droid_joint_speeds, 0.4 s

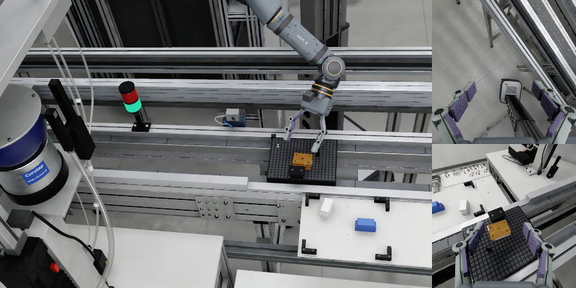R joints -35 106 109 37 -70 -57, 446 -594 98, 25 -73 -64, -95 -32 -1, 78. L joints 32 113 122 119 -86 -141, 390 339 396, 34 -8 -94, 14 -98 13, 106. Torso joints 934. Camera 1218 -1228 1261, -60 29 -75, 57 81 -15

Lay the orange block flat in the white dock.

[0.12, -0.30, -0.04, -0.27, 0.11, -0.36, 0.26, 0.00, 0.00, 0.00, 0.00, 0.00, 0.00, 0.00, 0.000]
